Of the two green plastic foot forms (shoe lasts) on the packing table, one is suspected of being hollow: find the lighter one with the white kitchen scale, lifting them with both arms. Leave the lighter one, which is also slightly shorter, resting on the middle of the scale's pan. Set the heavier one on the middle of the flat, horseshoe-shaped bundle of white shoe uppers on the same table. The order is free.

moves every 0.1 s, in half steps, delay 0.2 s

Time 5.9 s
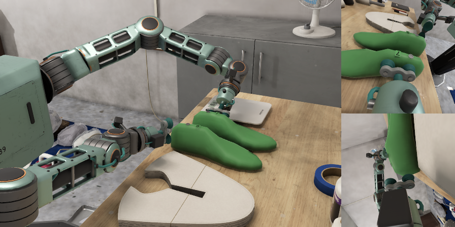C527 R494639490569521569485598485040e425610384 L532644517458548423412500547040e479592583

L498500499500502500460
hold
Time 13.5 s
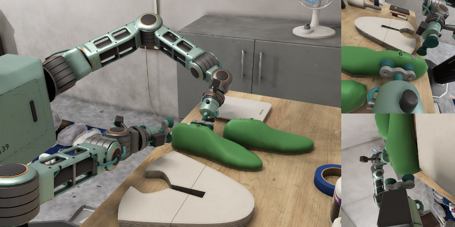C527 R494638491569522569485598484040e423610382 L518644498460547421411500545000e477589584

R525520523
R528520529
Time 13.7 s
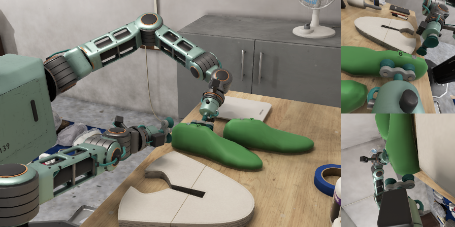C527 R496640492569521569485598485040e424611383 L518644498461548422411501545000e477588584

R525514526
R519508518 L498502499
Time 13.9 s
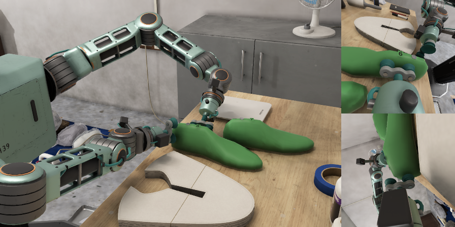C527 R499642496569521569485598485040e426612387 L518644498461548422411501545000e477588584

R511502512 L498498499
R506486505 L497480497
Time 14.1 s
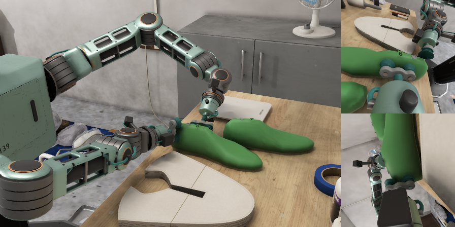C527 R501642497569521569485598485040e428613390 L518644498461548422411501545000e477588584

R502462501 L497458497
R498440499 L497434495
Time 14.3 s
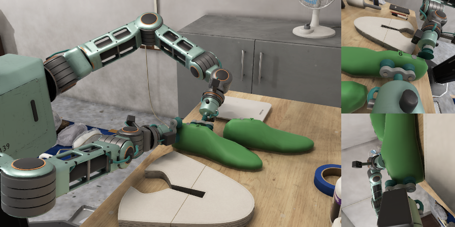C527 R502641498569521569485598485040e428612391 L518643498460549422411499545000e477587584

R497426497e508456522 L496422492
R498422499e506456524 L496416492
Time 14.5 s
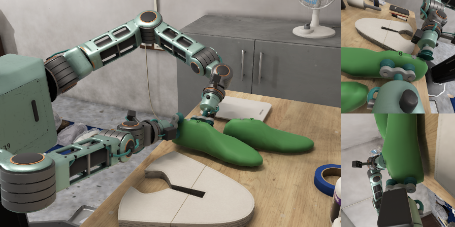C527 R502634498569522569485598484040e428607390 L518637499460549423411498545000e476585584

R499426502 L497416495497496497500
R499444507500496500500 L499434510497486497500
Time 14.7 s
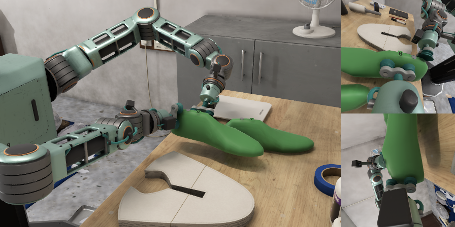C527 R502626498569521569485598485040e427603390 L518628498460549423411499545000e474582585

R502464517500492500500 L503456528500474497500
R506484524 L505476538498468499500e456514565
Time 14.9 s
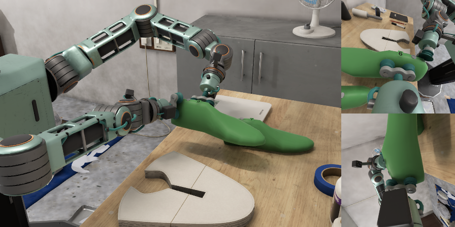C527 R502619499568522570485598484040e427598390 L519621500464549420409499540000e472580588

R510496526500498500500 L506488539498468499500
R511502527500498500500 L508494538498468499500
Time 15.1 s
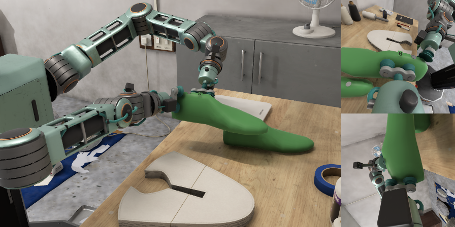C527 R503617502567522571486598484040e427597392 L520619505475549417404499528000e467580594

R512504523 L509496536498466499500
R512504523503498500500 L510496535497466500500
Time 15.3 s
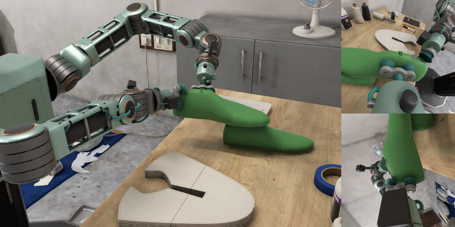C527 R505617505566522572485598484040e429597395 L521619510486550414401500516000e463582600

R513502521 L512494533497466500500
R516502524500500500500 L513494531498468499500e471566544
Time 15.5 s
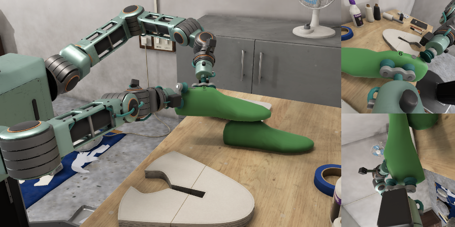C527 R507617507566521572486598484040e430597398 L522619514497549413400499503000e459586605

R518502525 L514494533498466499500e475576539
R521502528 L519494537498464499500e476576535
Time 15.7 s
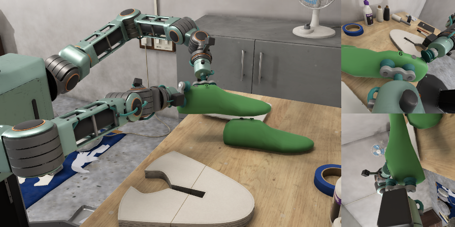C527 R509617509566521572486598484040e431597401 L523619518508550414400500491000e456591609

R527504530500502500500 L523494538497464497500
R532504534 L525494539497462497500
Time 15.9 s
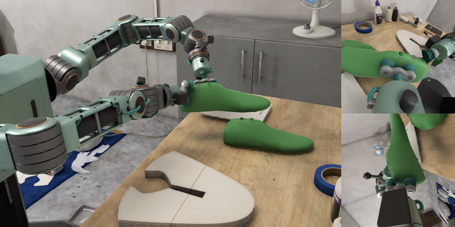C527 R512617512566521572486598484040e432598405 L526619523522550416403500475000e454597612

R532504537500502500500 L525496542496464499500
R534506541 L530496546496464499500
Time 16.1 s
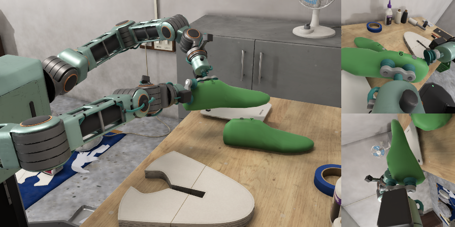C527 R515617513566521572486598484040e434598411 L527619526530550419406500465000e452603614

R535508545500502500500 L532500550496464499500
R534514544 L531504547497462497500
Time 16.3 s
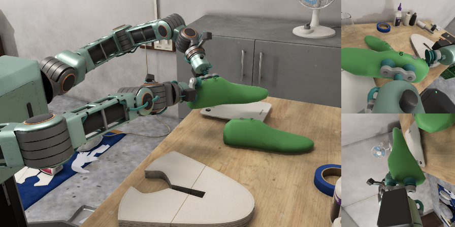C527 R518616516567521571486598484040e435599417 L530619530540550423411500454000e451608616

R530520536500504500500 L526510535497464497500
R518546523 L516532518497476497500e484528510
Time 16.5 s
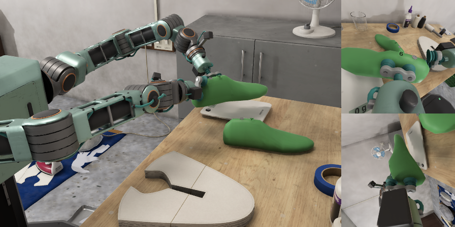C527 R523618520567522571486598484040e436600424 L533621537550550429418500442000e449612617

R504568514 L508556506497486497500e481526510
R498566512 L504556498
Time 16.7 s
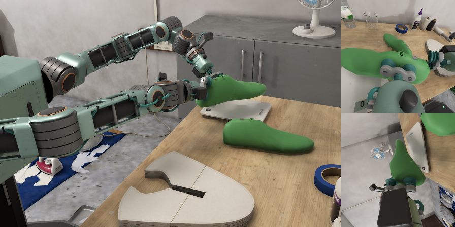C527 R526622522568522570485598484040e437603428 L535625539556550433423500436000e448615617

R496548507503500500500 L499538494
R495524506 L498514493
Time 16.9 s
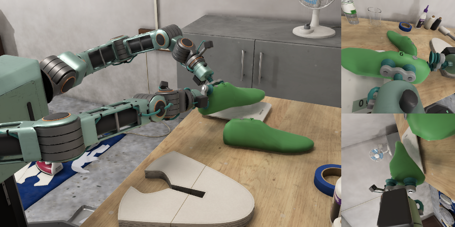C527 R526630523568522570485598484040e437608429 L535633540557550434425500434000e446618618

hold
hold
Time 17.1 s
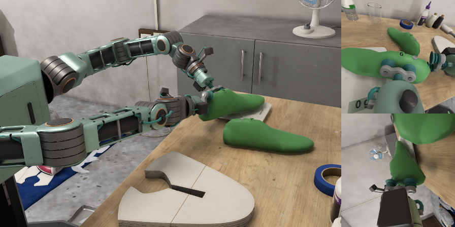C527 R526633523568521570485598484040e437610429 L535635540557550435425500434000e446619618

R496502507
L498492496
R496508505 L500498497
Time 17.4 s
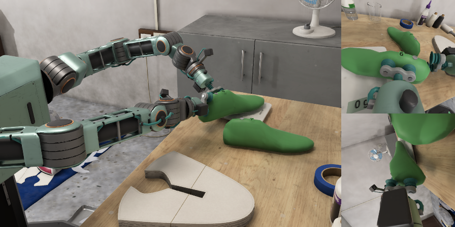C527 R526633523568521570485598484040e437610429 L535636540557550435425500434000e446619618

R497516503 L500506497
R499520504 L500510497
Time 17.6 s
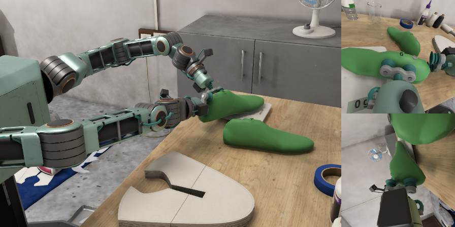C527 R526634523568521570485598484040e437610429 L535636540557550435425500434000e445619619

R498520506 L500512497
R498518506 L500514497
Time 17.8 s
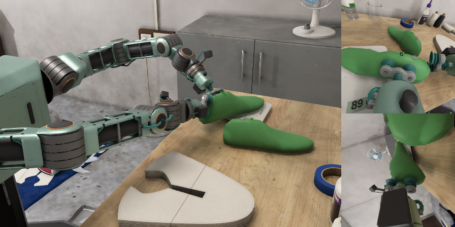C527 R526636523568521570485598484040e437611429 L535638540559549435425502434000e445620619

R499516504 L501514496
R501512506 L506512499
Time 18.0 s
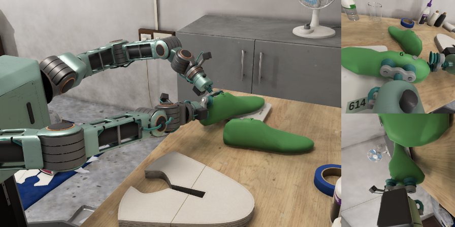C527 R526637523568521570486598485040e437613430 L535639540560548436425504434000e444621619

R499508504 L509508502
R493504499 L509508505
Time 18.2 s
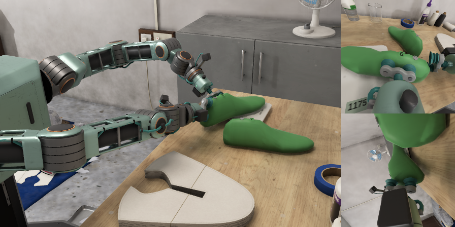C527 R526638523568521570486598485040e437613430 L535639540560547435425504434000e444622619

R488500490 L509506505497498510530
R481494479e498496462
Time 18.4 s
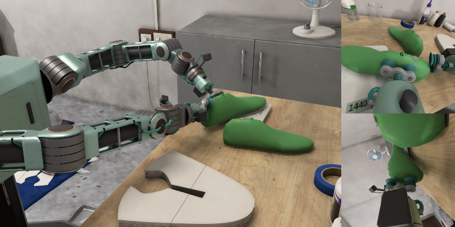C527 R525638523568521570485598485040e437613429 L536640541560547435425503434000e444621619

R478492474e499496455
R481496479
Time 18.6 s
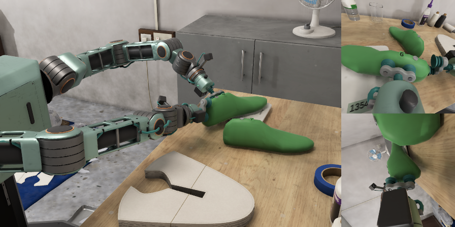C527 R523638521568521570486598485040e437613425 L537639541559547435425503434000e444621619

R486496486 L503502500499500504500
R492496491
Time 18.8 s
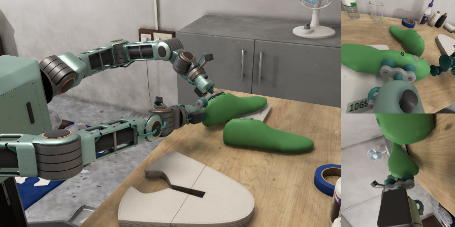C527 R520637518568521570485598485040e437612421 L537640541559548435425501433040e445621619

hold
hold
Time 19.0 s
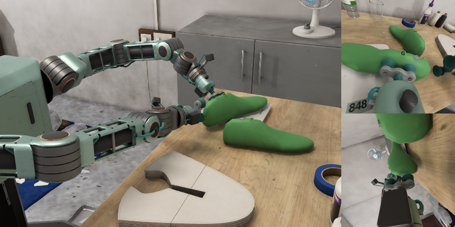C527 R519637517568521570485598485040e436612419 L537640541558549435425500433040e445620619

hold
L489490507
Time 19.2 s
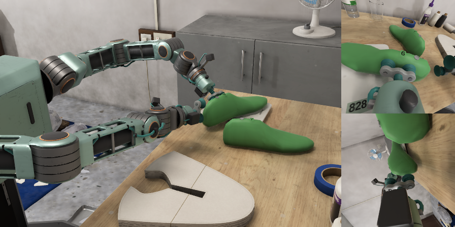C527 R519637517568521570485598485040e436612419 L537640541558549435425500433040e445620619

L480482512
L475480505
